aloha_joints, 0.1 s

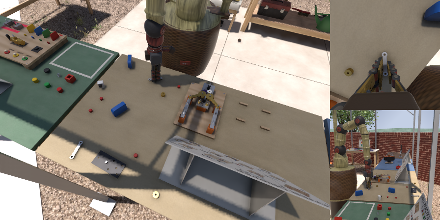R joints 29 9 50 116 -1 5 47, 319 -161 861, 0 0 -100, -97 -26 0, 11. Torso joints 315. Base. Camera 950 -89 1501, -55 -1 -83, -7 100 4
[0.509, 0.149, 0.881, 2.019, -0.021, 0.085, 0.825, 0.08, 0.315, 0.000, 0.000, 0.000]

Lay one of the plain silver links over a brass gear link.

[0.509, 0.118, 0.862, 2.042, -0.018, 0.111, 0.821, 0.00, 0.315, 0.000, 0.000, 0.000]
